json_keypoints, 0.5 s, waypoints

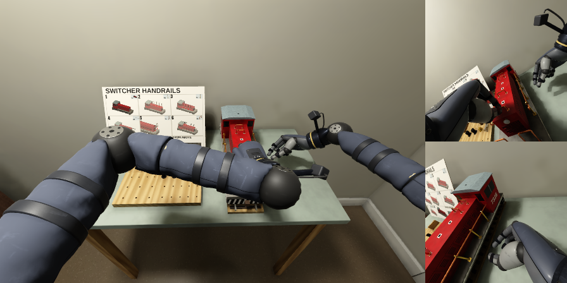R 614 -240 888, -30 75 -59, 95 14 -29, 4, tips 15 32 125, 16 60 125, 6 43 74, -10 40 66, -21 39 59. L 489 -118 978, 41 1 -91, -90 -14 -40, 0, tips 15 -43 124, 17 -52 125, 6 -44 67, -10 -41 59, -21 -40 54. Base. Camera 134 -2 1374, 76 -2 -65, -2 -100 0
{"right": {"points": [649.7, -330.0, 959.2, 602.5, -241.8, 891.8, 625.5, -238.3, 884.7], "thumb": [15.4, 32.5, 124.9], "index": [15.8, 60.4, 125.4], "middle": [6.5, 43.3, 74.2], "ring": [-9.6, 39.8, 66.4], "little": [-21.0, 39.4, 59.4]}, "left": {"points": [440.5, -118.3, 1087.9, 480.2, -119.0, 974.2, 498.3, -116.2, 982.3], "thumb": [15.0, -43.5, 124.2], "index": [16.6, -51.8, 125.3], "middle": [6.3, -44.4, 66.6], "ring": [-9.8, -41.4, 59.2], "little": [-21.5, -40.3, 53.7]}, "base": [0.0, 0.0, 0.000]}

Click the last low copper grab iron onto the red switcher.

{"right": {"points": [650.5, -330.0, 958.6, 603.2, -241.8, 891.2, 626.2, -238.3, 884.1], "thumb": [15.5, 32.2, 124.1], "index": [15.3, 60.0, 125.3], "middle": [6.4, 43.5, 73.7], "ring": [-9.6, 39.7, 66.5], "little": [-20.8, 39.4, 59.5]}, "left": {"points": [441.6, -118.7, 1089.1, 480.9, -119.1, 975.3, 499.0, -116.4, 983.3], "thumb": [15.8, -47.5, 122.8], "index": [17.2, -47.1, 124.0], "middle": [6.3, -44.5, 66.6], "ring": [-9.9, -41.7, 59.1], "little": [-21.2, -40.3, 53.7]}}
